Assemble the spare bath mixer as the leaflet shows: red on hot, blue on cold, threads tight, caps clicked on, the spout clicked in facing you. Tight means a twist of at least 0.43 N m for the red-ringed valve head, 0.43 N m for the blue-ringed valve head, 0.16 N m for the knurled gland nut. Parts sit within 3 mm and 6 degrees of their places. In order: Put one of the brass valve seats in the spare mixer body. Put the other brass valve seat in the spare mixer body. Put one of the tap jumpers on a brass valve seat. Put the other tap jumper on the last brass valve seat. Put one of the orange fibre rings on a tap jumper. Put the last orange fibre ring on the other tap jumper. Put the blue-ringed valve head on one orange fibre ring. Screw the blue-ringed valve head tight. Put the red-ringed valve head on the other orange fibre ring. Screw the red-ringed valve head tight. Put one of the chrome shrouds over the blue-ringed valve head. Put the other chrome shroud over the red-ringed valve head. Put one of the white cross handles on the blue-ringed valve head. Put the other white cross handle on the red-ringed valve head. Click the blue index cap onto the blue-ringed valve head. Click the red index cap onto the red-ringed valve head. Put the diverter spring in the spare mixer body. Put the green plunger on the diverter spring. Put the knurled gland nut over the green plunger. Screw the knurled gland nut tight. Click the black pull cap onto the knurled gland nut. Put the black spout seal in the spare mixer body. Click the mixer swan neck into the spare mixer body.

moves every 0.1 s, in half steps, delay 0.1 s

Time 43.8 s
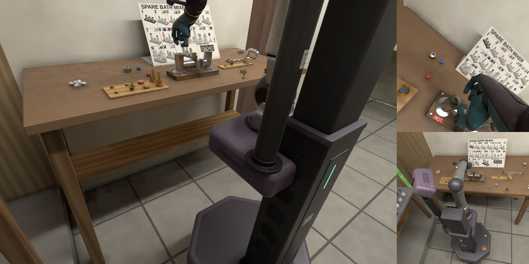C532 R484545488500600501444500583016t517525607i517569607m506544574r490541565l478539558e556468402

hold
hold
R493484489t500505500i501495501
R484476475
R461472447i501495500
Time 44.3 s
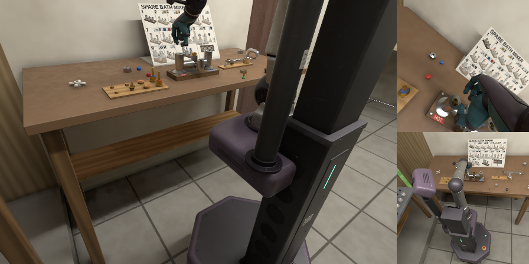C532 R483544487500600500444500583012t517527607i517567608m506544574r490541566l479539560e556468401

R441476421t500502500i500496500
R418484394
R403496377t500502500
R395508366t500499499i500498499
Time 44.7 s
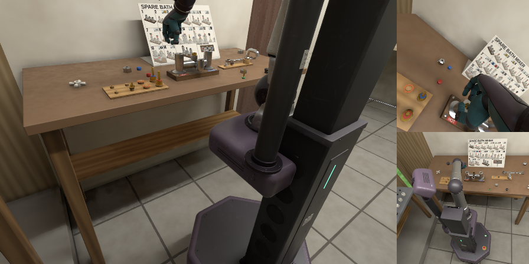C532 R473542475500600501444500583007t517531607i518562608m506544574r490541566l479539560e558468399

R394518362t501502498i501496498m500500498r500500498l500500498
R394532362t500501500i500500499m499500500r500499500l500499500
R398544370i500501500m500500501
R412558385l500500501
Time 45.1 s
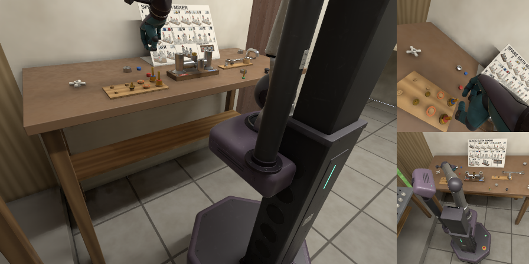C532 R456546454500600501444500583004t518532606i518560607m506544573r490540565l479539559e555468402

R429566408
R454564437
R473558463
R490538482
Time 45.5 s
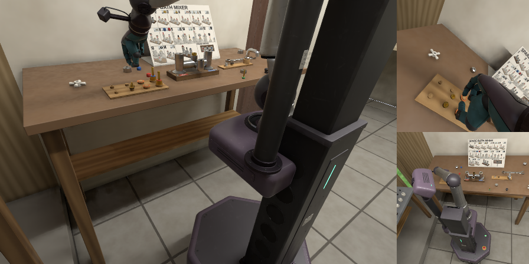C532 R445556439500600501444499583005t518532607i518561607m507544575r490540566l479539560e545469407

hold
hold
hold
hold
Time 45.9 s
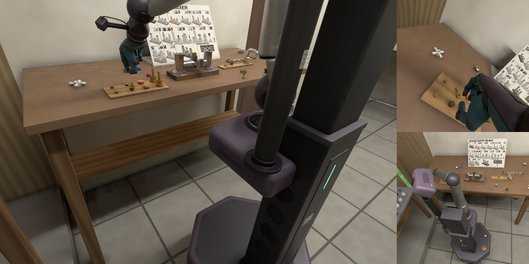C532 R444560438500600501444499583005t518532607i518561607m507544575r490540566l479539560e542470408

hold
hold
R502498501
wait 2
R504514501
R506532501498500500500
R506546499
R506550499
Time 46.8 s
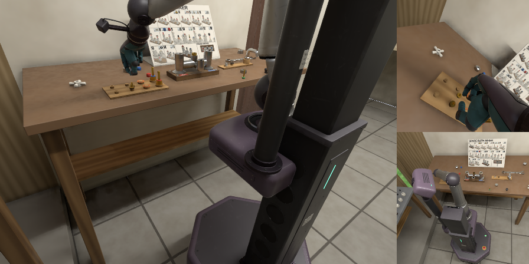C532 R444562438500600500444500583005t518532607i518561607m507544575r490540566l479539560e541470408

R504542499
R504532499
R502516500
hold
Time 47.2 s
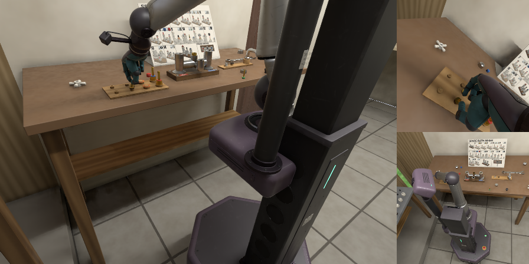C532 R445570438500600500444500583005t518532607i518561607m507544575r490540566l479539560e538471409

hold
hold
hold
Rt500505500i500496501
hold
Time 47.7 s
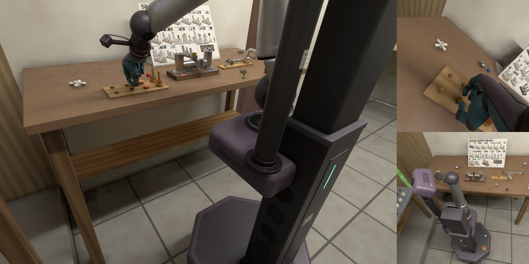C532 R445571438500600500444500583005t518532607i518561608m507544575r490540566l479539560e537471410

Ri500495500
Ri501494500
Ri501494500
Rt500496500i500497500
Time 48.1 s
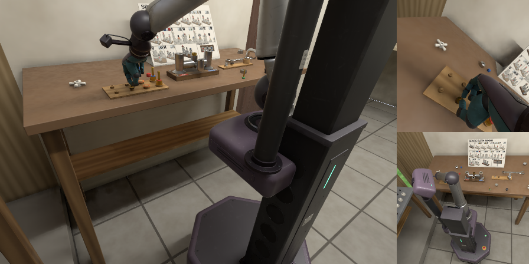C532 R445571438500600500444500583000t518537607i519555608m507544575r490540566l479539560e537471410

Rt500500499i500498498m500500499r500501499l500500499
Rt500502498i500497497m500500497r500500497l501500497
Rt501504498i501497498
Rm500500497r500500497
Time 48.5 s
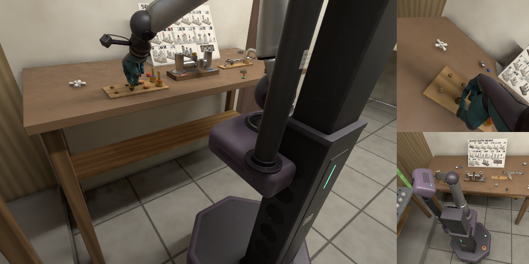C532 R445571438500600500444500583000t518536606i519552607m507544572r490540564l479539557e537471410

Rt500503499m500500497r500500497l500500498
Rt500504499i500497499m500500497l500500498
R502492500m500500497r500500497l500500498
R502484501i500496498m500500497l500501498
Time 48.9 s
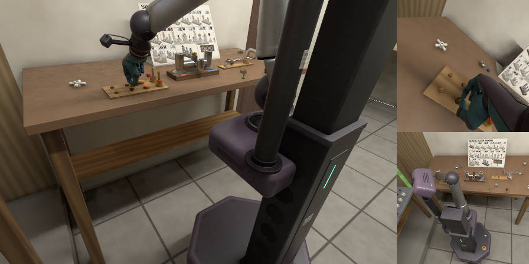C532 R445571438500600500444500583000t518537606i519552608m507544569r491540561l479539555e537471410

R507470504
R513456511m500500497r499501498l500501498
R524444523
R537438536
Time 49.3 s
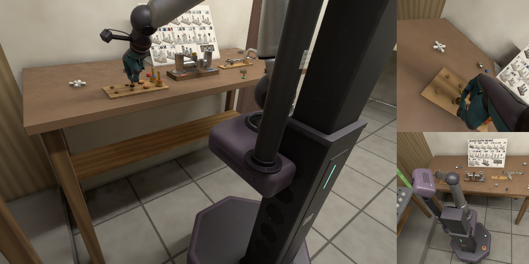C532 R445567439500600500444500583000t518538606i519551607m507544566r490540559l479540553e540471409

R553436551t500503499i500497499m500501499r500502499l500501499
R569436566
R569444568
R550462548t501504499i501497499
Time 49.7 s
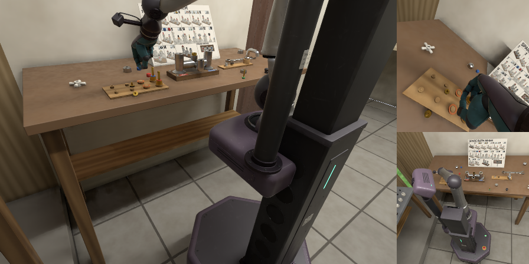C532 R453557447500600500444500583000t517539606i519550607m507545564r490542557l478541552e548469405

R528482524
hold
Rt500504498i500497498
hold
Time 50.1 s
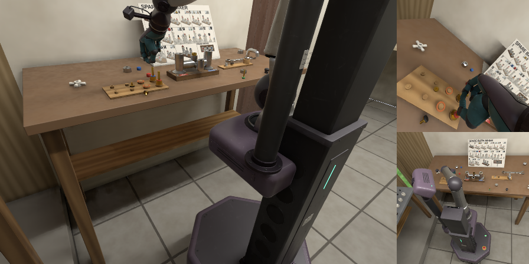C532 R458554452500600500444500583000t518539606i520550608m507545564r490542557l478541552e553468403

R502496500
hold
hold
Rt501501501i500501503
Rt501490512i497516515m500500502r500500501l500500501
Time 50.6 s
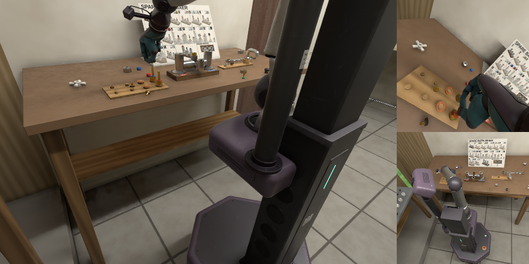C532 R458554452500600500444500583000t517539606i519550607m507545564r490542557l478541552e553468403

Rt499470519i495538519m499501504r500500502
Rt498458516i496548512m499498508r500498506l501499504
Rt498463506i499535502m500499508r500499504l501498506
Rm500499506l500499503
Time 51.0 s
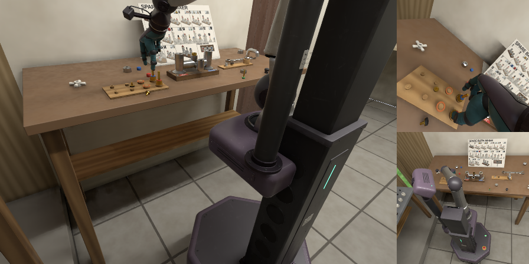C532 R458554452500600500444500583055t516500626i515598626m506543572r490541562l479540556e553468403

Rt499488497i501507498r500500502l500500502
Rr500500502l500500502
Ri500503499l500500502
Rr500500502
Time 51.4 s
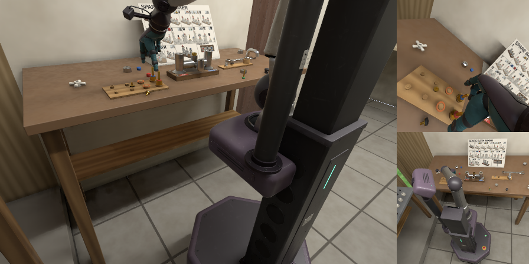C532 R458554452500600500444500583070t515489623i515605624m506544574r490541564l478540558e553468403

Rt500506501i500497501r500499502l501499501
Rt500517501i500488501
Rt500516501
Rt500513500i500488500
Rt500513500i500488500
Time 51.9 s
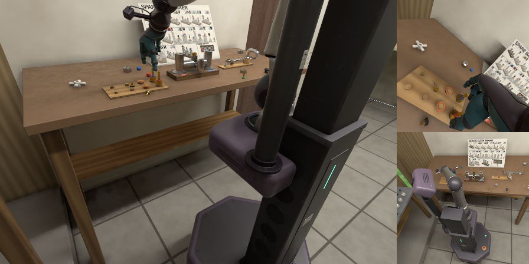C532 R458554452500600500444500583051t515502624i515594625m506544574r490540566l479539560e553468403

Rt500515500i500487500
Rt500515500i500488500
Rt500511500i500488500
Rt500508500i500488500
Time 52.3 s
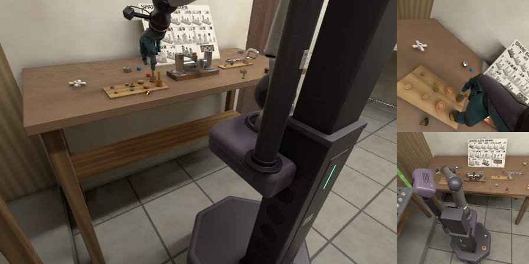C532 R458554452500600500444500583026t515520624i515578625m506544574r490540566l479539560e553468403

Rt500507500i500489500
Rt500502499i500496499m500500499r500500499l500500499
Rt500500499i500498500m501500500r500501500l500501500
Rt500501500i500498500m501500500
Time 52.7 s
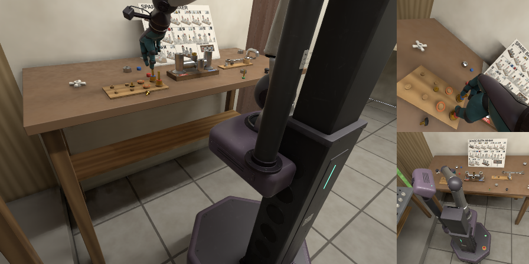C532 R458554452500600500444500583013t515527624i516567625m506543574r490540566l479539559e553468403

Rt500505499i500493499m500500498r500500498l500500499
Rt500500501i500499500m499500500r500499500l500499500
Rt500501500i500498500
Rt500499501i500502501l500500501
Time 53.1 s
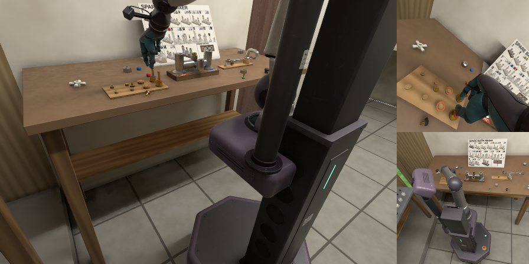C532 R458554452500600500444500583010t515528624i516564625m506543573r490540565l479539559e553468403

Rt500503500i500498500r500501500l500501500
Rt500501500i499501500r500501501
hold
Rt500499500
R503494495501496498500
R502488491505490495500
R501486479512478491500
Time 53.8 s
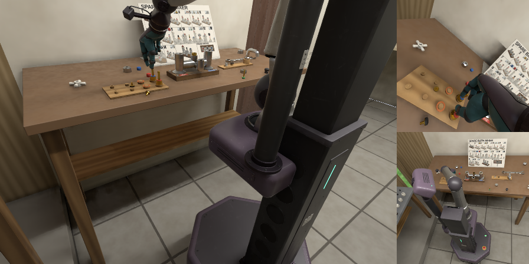C532 R458554452501600500443500582010t515529624i515565625m506544574r490541566l478540559e553468403

R501488469520468487500
R502494456529456483500
R504498448537448481500
R505504441541442480500
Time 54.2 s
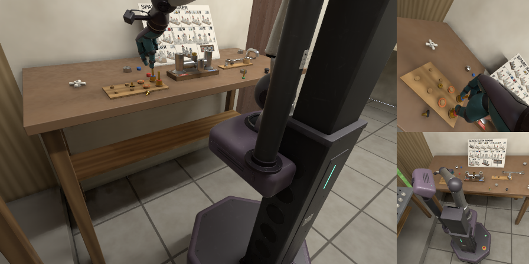C532 R458553447507599512429496570010t515529624i515565625m506544574r490541566l478540559e555468401

R506510437545438483500
R506518437546438487500
R506524439547438491500
R507528443542444496500
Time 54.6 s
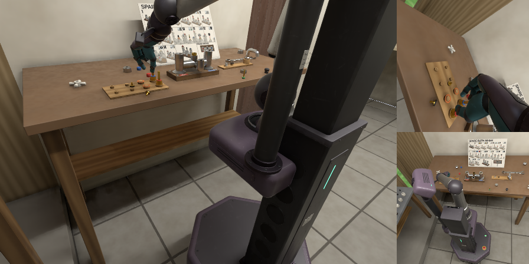C532 R459555439507592538410490542010t515529624i515565625m506544574r490541566l478540559e559468398

R509534451536450498500
R507536461527460500500
R506536474519472502500
R505528485511484502500
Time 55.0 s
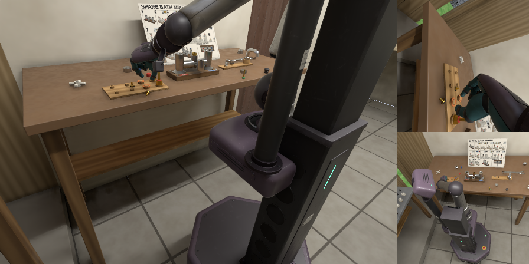C532 R459561431495582557402485512011t515529624i515565625m506544574r490541566l478540559e561468397

hold
hold
hold
hold
